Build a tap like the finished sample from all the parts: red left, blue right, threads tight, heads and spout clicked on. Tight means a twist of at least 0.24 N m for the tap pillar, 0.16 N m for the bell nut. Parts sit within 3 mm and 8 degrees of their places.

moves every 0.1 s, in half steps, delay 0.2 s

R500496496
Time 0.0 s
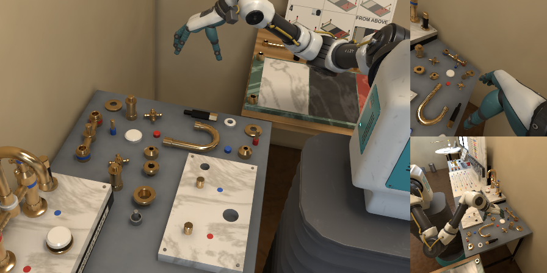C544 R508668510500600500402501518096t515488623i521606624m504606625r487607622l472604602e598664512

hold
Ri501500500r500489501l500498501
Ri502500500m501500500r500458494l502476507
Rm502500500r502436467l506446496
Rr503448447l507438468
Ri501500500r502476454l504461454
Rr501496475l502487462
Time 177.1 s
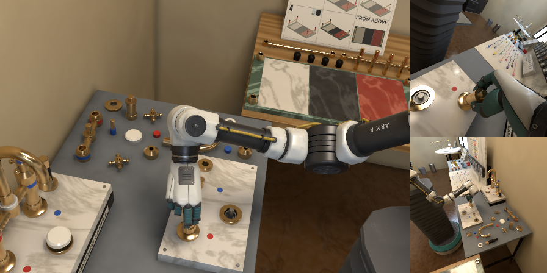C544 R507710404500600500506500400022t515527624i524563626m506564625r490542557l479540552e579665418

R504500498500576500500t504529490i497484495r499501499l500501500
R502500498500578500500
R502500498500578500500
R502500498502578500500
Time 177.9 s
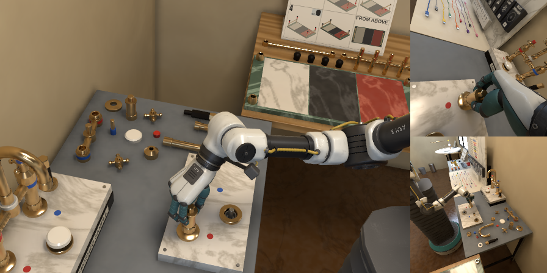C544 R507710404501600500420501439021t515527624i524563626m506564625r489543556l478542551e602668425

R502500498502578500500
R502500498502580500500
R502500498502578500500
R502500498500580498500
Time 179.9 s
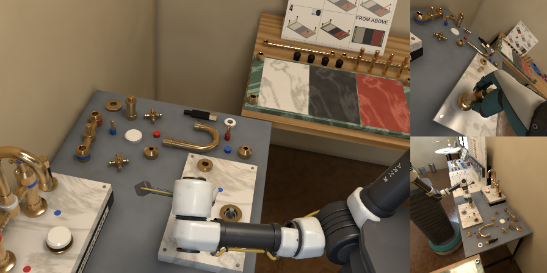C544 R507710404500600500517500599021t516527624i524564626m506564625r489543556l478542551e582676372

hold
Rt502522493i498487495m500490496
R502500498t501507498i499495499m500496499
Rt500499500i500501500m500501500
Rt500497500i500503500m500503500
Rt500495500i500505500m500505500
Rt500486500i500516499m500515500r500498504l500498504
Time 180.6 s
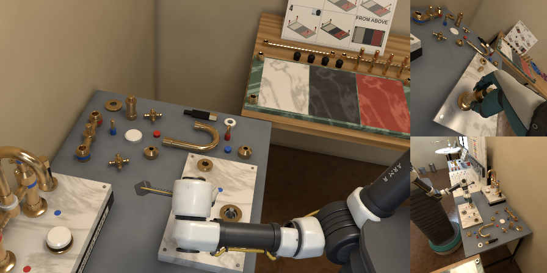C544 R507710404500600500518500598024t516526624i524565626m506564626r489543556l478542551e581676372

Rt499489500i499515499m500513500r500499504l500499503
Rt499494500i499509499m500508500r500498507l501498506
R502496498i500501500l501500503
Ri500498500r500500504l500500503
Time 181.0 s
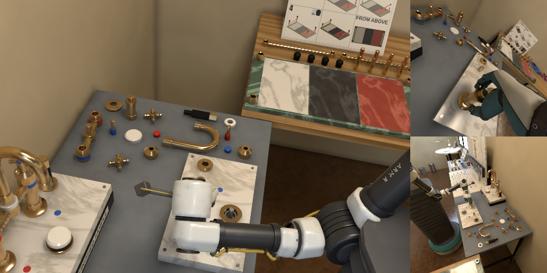C544 R507710404500600500518500598047t516515625i524578626m506577626r490541559l478540553e581676372

R502498498500498500500r500500502l500500502
R500496498500488500500i500499500r500500502
R500496498500476500500
R502496498500462500500r500500502l501500501
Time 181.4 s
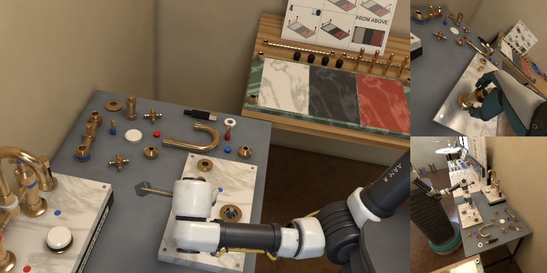C544 R507710404500600500518500598049t515515624i524579625m506579626r490541563l478540557e582676372

R502498498500448500500
R502498498500426500500
R502498498500404502500l500499501
R502496498500394502500
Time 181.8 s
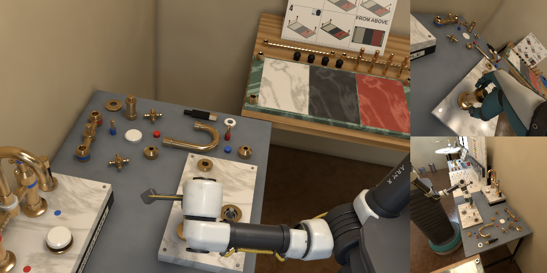C544 R507710403501600499494501600049t515515624i524578625m506579626r490541566l479540559e587678372

R502496498500392502500
R502496498500390502500
R502496500500390502500
R500494500500390500500
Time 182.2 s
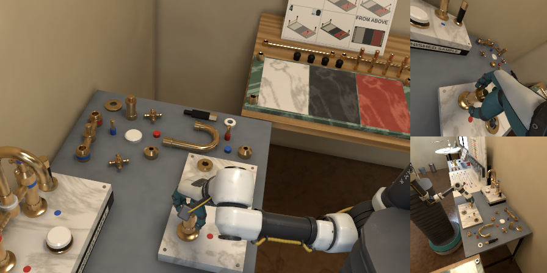C544 R507710403501600500432501573049t515515624i524578625m506579626r490541566l479539560e601681380

R498494498498390500500
R498496496498390500500
R500496498498392500500
R502496498498390500500
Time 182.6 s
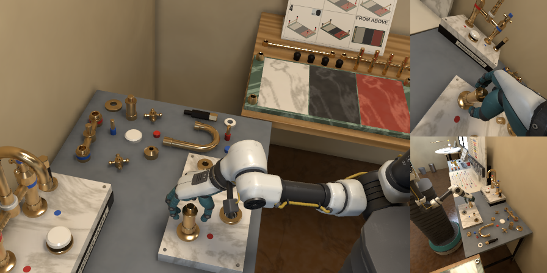C544 R507710404501600501400501506049t515515624i524578625m506579626r490541566l479539560e609678403

R500496498498390500500
R500496498498390500500
R498496498498390498500
R498496500498390498500
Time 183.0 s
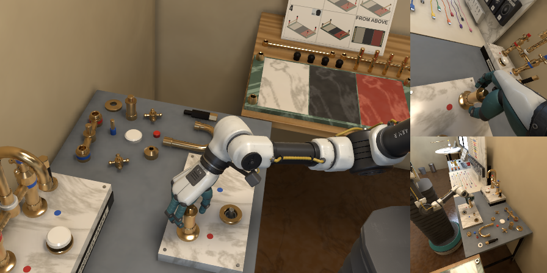C544 R508710404500600502422501437049t515515624i524578625m506579626r490541566l479539560e604668424

R498496498498394498500
R500494498498412498500
R502494498498432498500
R502494500498462498500
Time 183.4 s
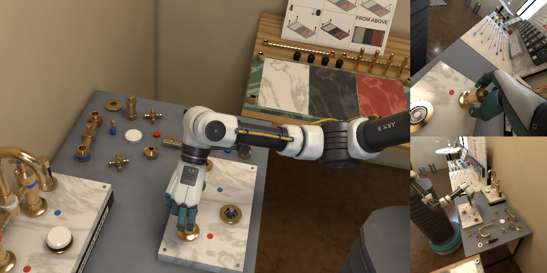C544 R507710404499600501486501401049t515515624i524578625m506579626r490541566l479539560e586666422

hold
hold
hold
hold
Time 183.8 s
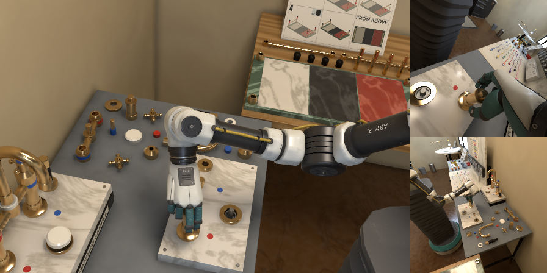C544 R507710404500600500517500401049t515515624i524578625m506579626r490541566l479539560e577665417

Rt500505500i500495500m500495500
hold
Rt500505500i500495500m500495500
Rt500505500i500495500m500495500
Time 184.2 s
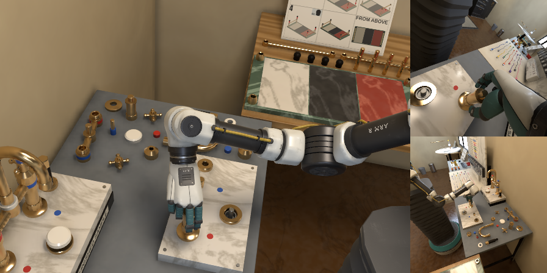C544 R507710404500600500517500401045t515517625i524576625m506576626r490541566l479539560e577665417

Rt500504500i500495500m500495500
Rt500504500i500495500m500495500
Rt500504500i500495500m500494500
Rt500505500i500495500m500495500
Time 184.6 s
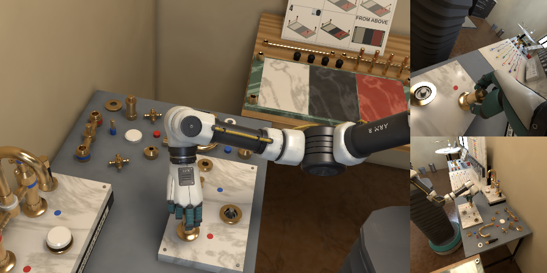C544 R507710404500600500516500401034t515522625i524571625m506571626r490541566l479539560e577665417

Rt500505500i500495500m500494500
Rt499500500i500495500m500499500
R502498498t500506498i500498499m500497498
R502498498t501517495i499493497m500492496r500500498l500501498
Rt503527491i498489496m500487495r500500497l501500497
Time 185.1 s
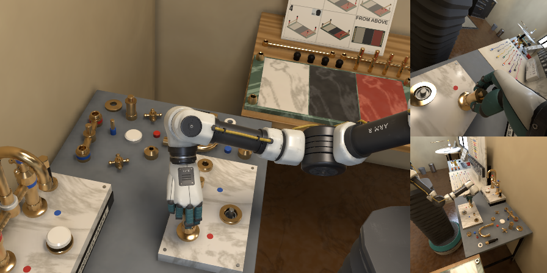C544 R507710404500600500516500401025t515525625i524564626m506565626r490541566l479539560e577665417

Rt503529490i498487496m500486494
Rr500500497l501501497
Rr500500497l501500497
R502498498502504500500
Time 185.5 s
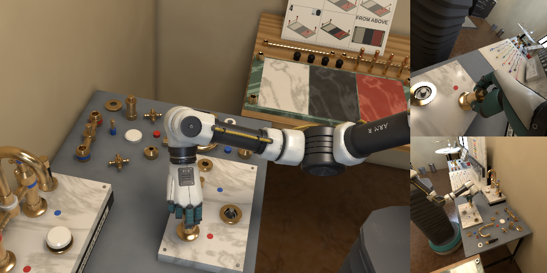C544 R507710404500600500516500401022t515527624i524564625m507564625r490541563l479539557e577665417

R502498498502512500500r500500497l500500498
R502498498500524500500
R502498498500536500500r500501497l500500498
R502498498500552500500
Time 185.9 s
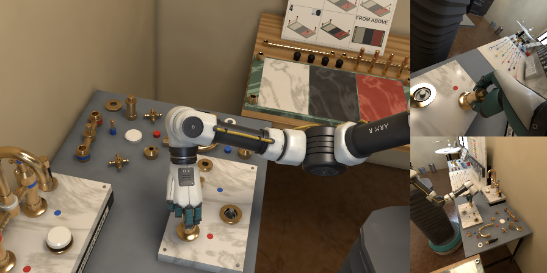C544 R507710404500600501511501401022t515527624i524563625m507564625r490540560l479539554e578665417

R502498498500566500500t504528490r500501497l500501498
R502498498500574502500
R502498498500576502500
R502498498500578500500
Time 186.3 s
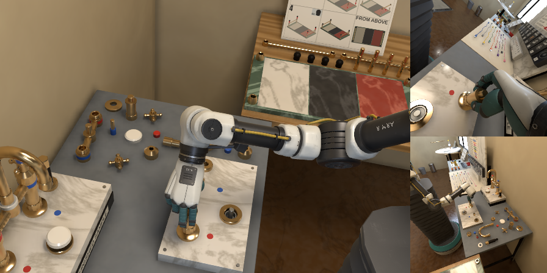C544 R507710404501600500474500403022t515527624i524563625m507564625r490541557l479540552e587665423

R502500498500578500500r500502499l500501500
R502500498502578500500
R502498498502576500500
R502498498500578500500
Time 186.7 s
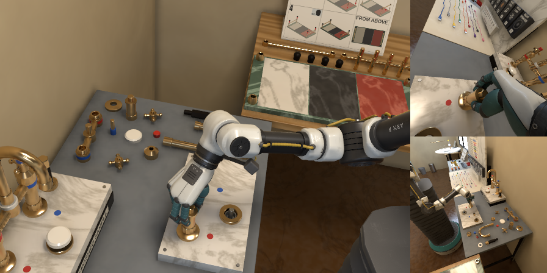C544 R507710404501600500429500430022t515527624i524563625m507565625r490542556l478541551e600667426

R502498498500578500500
R502498498502578500500
R502498498502578500500
R502498498502578500500
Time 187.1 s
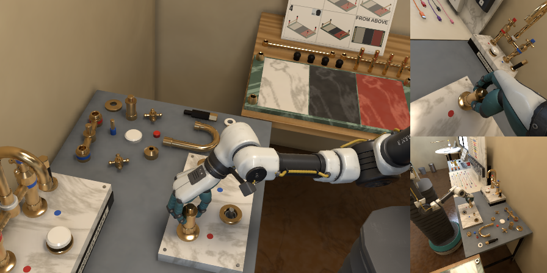C544 R507710404501600499405500469022t515528624i524564625m507565625r490543556l478541551e608673417

R502498498502578500500t505527490i497487495
R502498498502578498500
R502498498502578498500
R502500498502578498500
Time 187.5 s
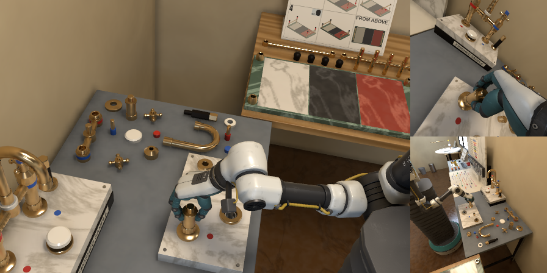C544 R507710403500600499402500521022t515528624i524564625m507565625r490543556l478541551e609679399

R502500496502578498500
R502498496502578498500
R502498498502578498500
R502498498500578498500
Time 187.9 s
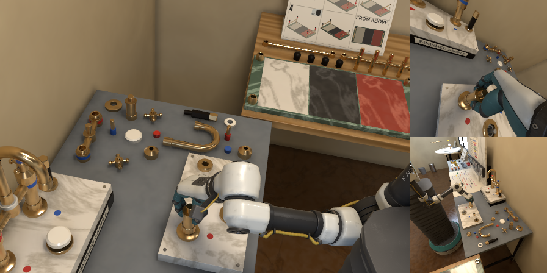C544 R507710403500600499431500572022t517528624i524565625m507565625r490543556l478541551e603681382

R502498498500578498500
R502498498500578498500
R502496498500576498500
R502496498500562500500
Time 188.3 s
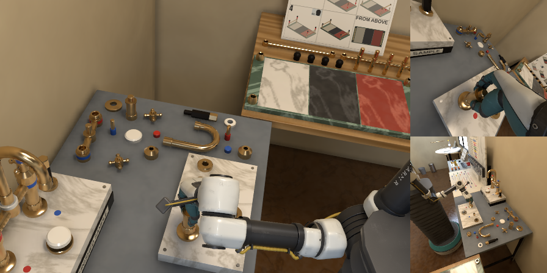C544 R507710403500600499470501595022t517528624i524565625m507565625r490543556l478541551e593680374

R502496498500546500500
R502496498500526500500
Rt501527491m499487495
hold
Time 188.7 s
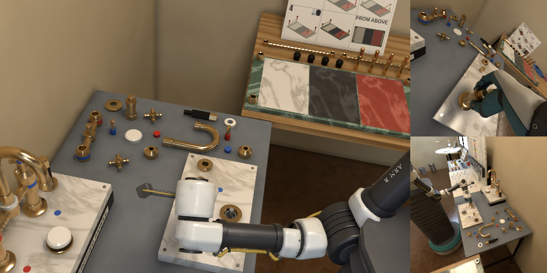C544 R507710404500600499514501599022t518528624i524565625m507564625r490543556l478541551e583676372

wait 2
Rt500514496i499493498m500493498
Rt500500499i500499500m500499500
Rt500498500i500502500m500502500
Rt500496500i500504500m500504500
R502496496t499490500i500511500m500511500r500499502l500499501
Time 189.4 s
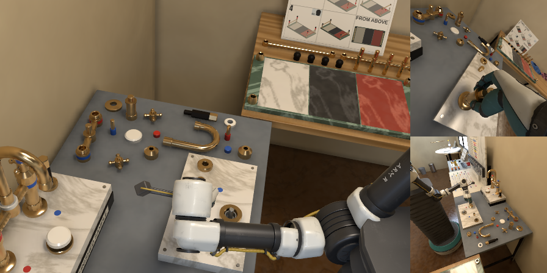C544 R507710404500600499518501598023t517527624i524565625m506565625r490543556l478541551e582676372

Rt498488500i500514500m500513500r500500504l500499504
Rt498491500i500509500m500509500r500499504l500499503
Rt499497500r500497504l501499505
Rr500497504l500500503
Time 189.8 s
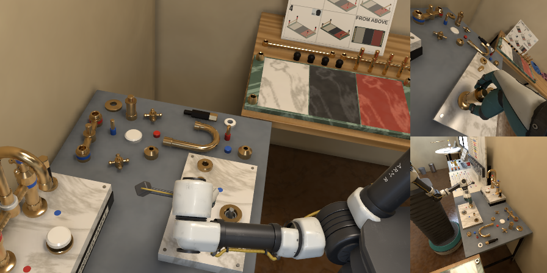C544 R507710403500600499518501598037t517521624i524572625m506572626r490543557l478541552e582676372

Rr500499504l500500503
R502496498500494500500r500500504l500500502
R502496498500482500500r500500502
R502498498500468500500r500500502
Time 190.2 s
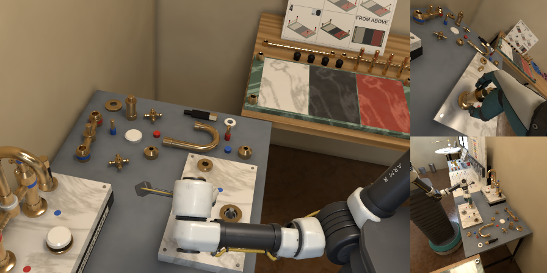C544 R507710403500600499518501598049t515515624i524579625m506578625r490540563l478540557e582676372

R500498498500456500500l501500501
R502500498500438500500
R502498498500414500500
R502498500500398502500l500499501
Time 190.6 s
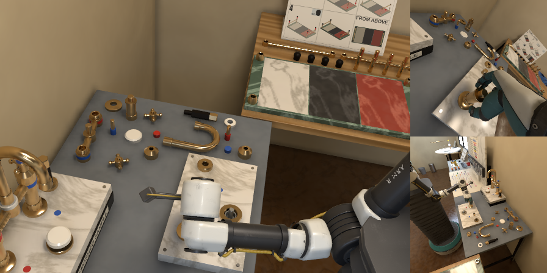C544 R507710403500600499499501600049t515515624i524579625m506578625r490540566l478540558e586677372

R502496500500390502500
R502494500500390502500
R500494498500390502500
R500496498500390502500
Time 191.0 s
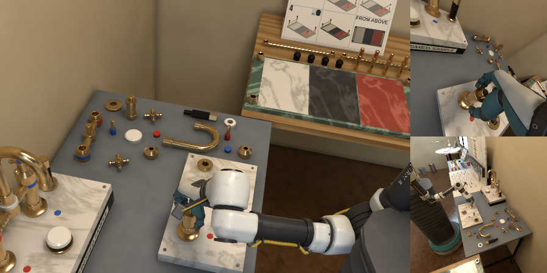C544 R507711403501600499446501584049t515515624i524579625m506578625r490540566l479539559e600681378

R500496496500392502500
R500496498498390500500
R500498498498390500500
R500498498498392500500
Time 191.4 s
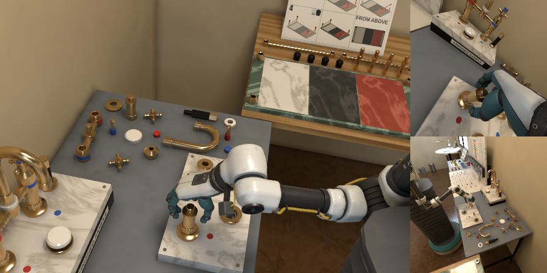C544 R508710403501600501401501516049t515515624i524579625m506578625r490540566l479539560e609679399

R500496498498390500500
R498494498498390498500
R498494500498390498500
R498494498496390498500
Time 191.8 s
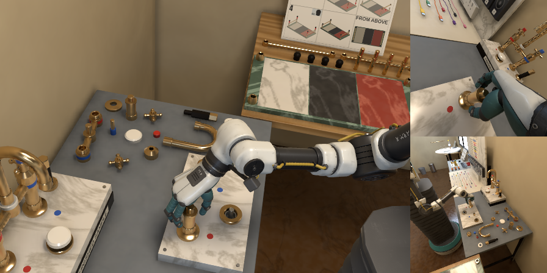C544 R508711403500600502412501453049t515515624i524579625m506578625r490540566l479539560e605670422

R500496498496390498500
R500496498498400500500
R500496498498422500500
R500494498500448498500
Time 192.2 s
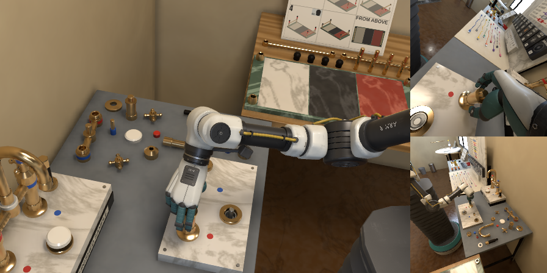C544 R508710404500600501478501403049t515515624i524579625m506578625r490540566l479539560e588666423

R502494498
R502496498500492498500
hold
hold
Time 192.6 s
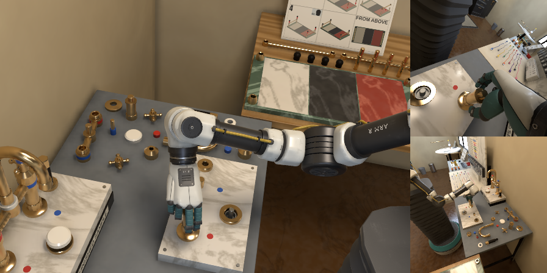C544 R507710404499600500517501401049t515515624i524579625m506578625r490540566l479539560e577665417

R502496498t500505500i500495500m500495500
hold
Ri500495500m500495500
Rt500504500i500495500m500495500
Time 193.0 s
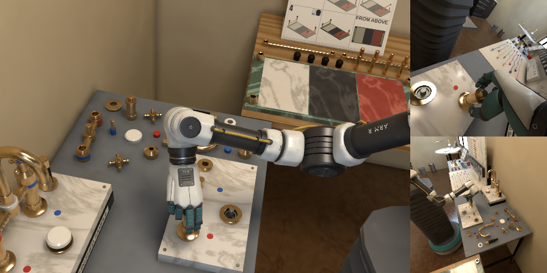C544 R507710404500600500517500402047t515516624i524578625m506577625r490540566l479539560e577665416

Rt500504500i500495500m500495500
Ri500495500m500495500
Rt499504500i500495500m500495500
Rt499504500i500495500m500495500
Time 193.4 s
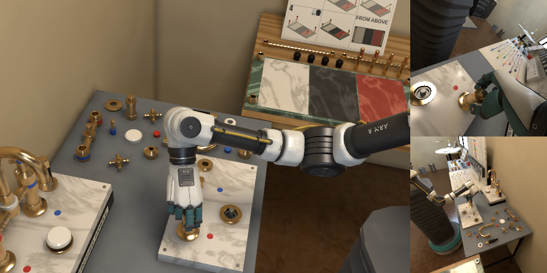C544 R507710404500600500517500402034t516521624i524571625m506570625r490540566l479539560e577665416

Rt500504500i500495500m500495500
Rt500499500i500495500m500494500
Rt500499500i500495500m500500499
Rt501511498i499496499m500495498r500500499l500500499
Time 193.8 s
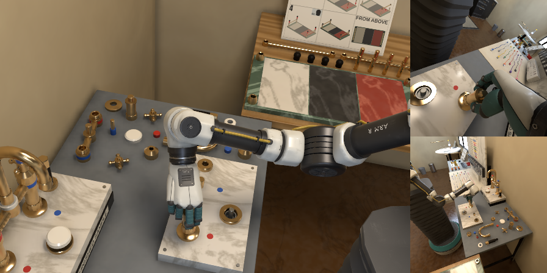C544 R507710404500600500517500402026t515525625i524565625m506565626r490540566l479539560e577665416

Rt502523493i498492497m500491495r500500497l501500497
Rt502527491i498490496m499488495
Rt502521494i499492497m499490496r500500497
Rr500500497l501500497
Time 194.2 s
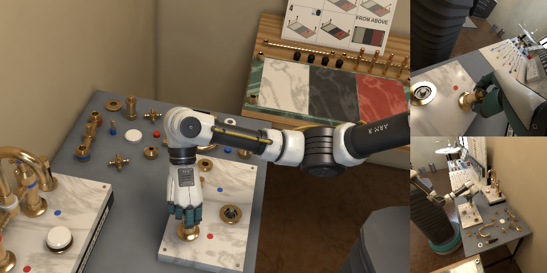C544 R507710404500600500517500402022t515526624i524563625m506564625r490540564l479539558e577665416

R502498498500504500500t502519494i498491497
R502500498500510500500t502520494m500490496r500500497
R502500498500518500500t502521494r500500497l500500498
R502498498502528500500t502522493i499490497m500489496l500500498
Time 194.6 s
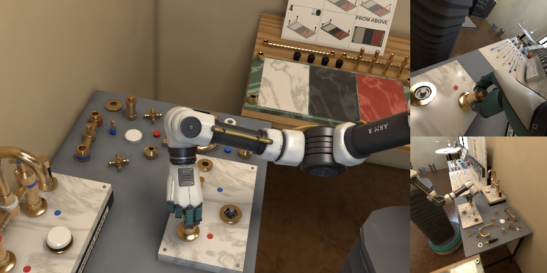C544 R507710404500600500516500401022t515527624i524564625m506564625r490540561l480539555e577665417

R502498500502544500500t502525492i499489496m500488495r500501497
R502498498500560500500t503527491i498487496m500487495l500501498
R502500498500572500500t503527490m500486494
R502500498500578500500r499501499
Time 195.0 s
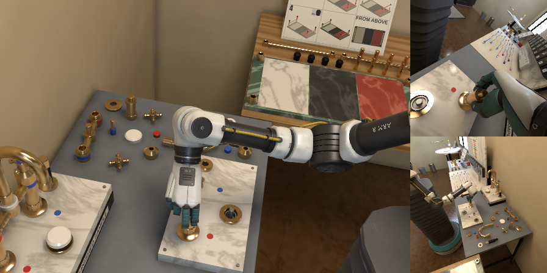C544 R507710404500600501493501400022t514527624i524563625m506564625r491540558l479539553e582665420

R502500498500578500500l500501499
R502500498500578502500
R504500498500578500500r500502499
R504500498500578500500
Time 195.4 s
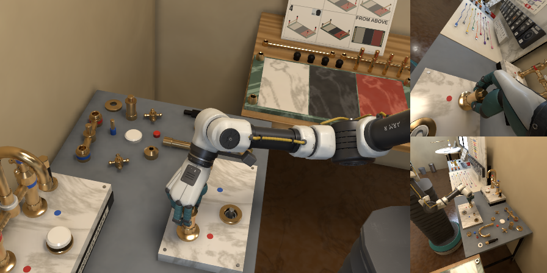C544 R507711404501600500444500417022t514527624i524563625m507564625r490541557l479541551e595666426

R502500498502578500500
R502500498502578500500
R502500498502578500500
R502500498500578500500t505527491l500501500
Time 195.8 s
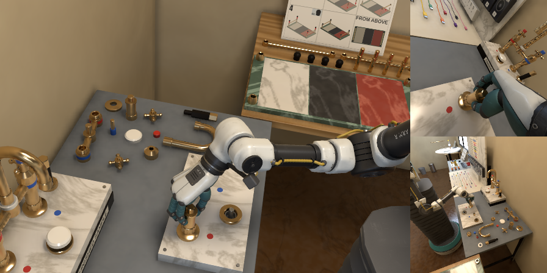C544 R507710403500600500413500450022t514527624i524563625m507564625r490543556l478541551e606670422

R502498498502578498500
R502498498502580498500
R502498496502578498500
R504498496502578500500
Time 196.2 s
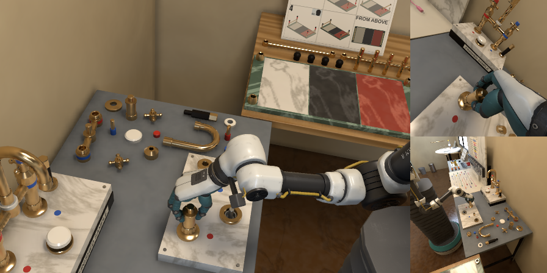C544 R507710403500600499400500508022t515527624i524564625m507564625r490543556l478542551e610677406

R504498496502578498500
R504498496500578498500
R502498496500578498500
R502498496500578498500
